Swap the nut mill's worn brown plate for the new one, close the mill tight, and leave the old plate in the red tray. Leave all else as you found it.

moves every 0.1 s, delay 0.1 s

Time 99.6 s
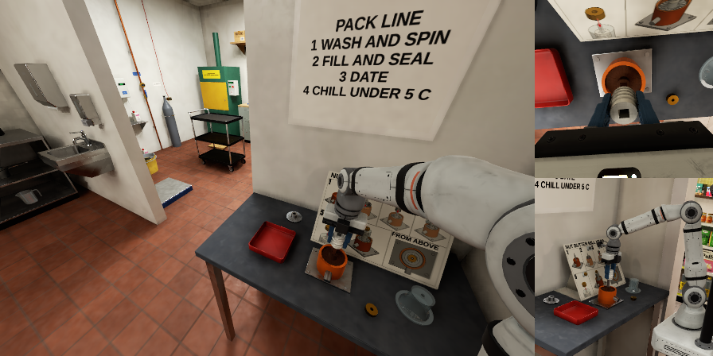C531 R556614343500600500588500453036e551519258

R501495499
R500497500
R500498501
hold
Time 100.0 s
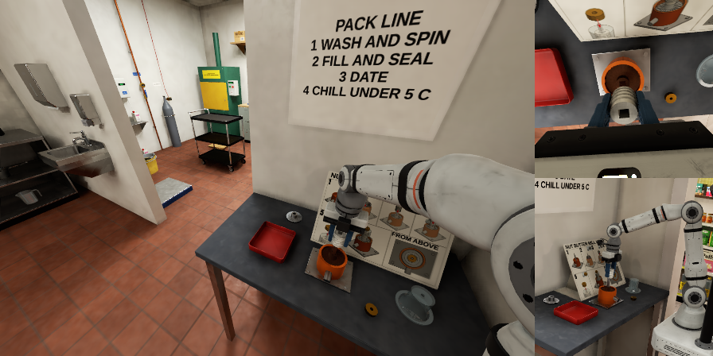C531 R557612343500600500588500453036e551519257

R499499500
hold
hold
hold
R500497500
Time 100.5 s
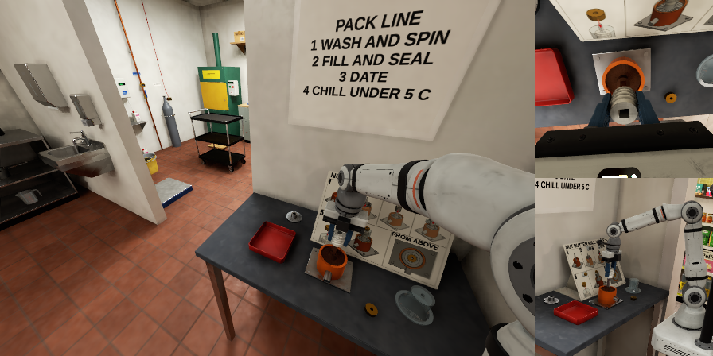C531 R556612343500600500588500453036e551519257

R500494500
R500492500
R500490500
R500487500
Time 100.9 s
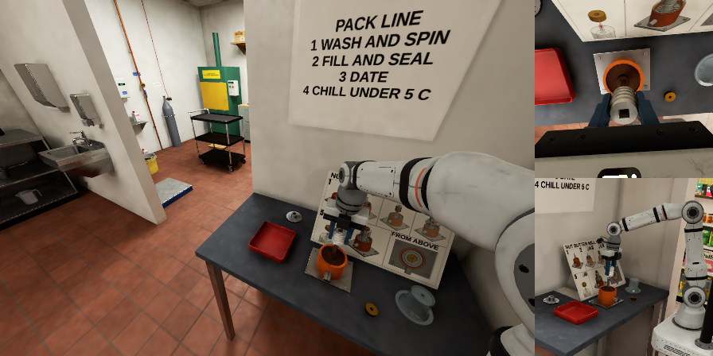C531 R556609343500600500588500453036e551519256

R500484500
R500485500500500501500
R500488500
R501491500
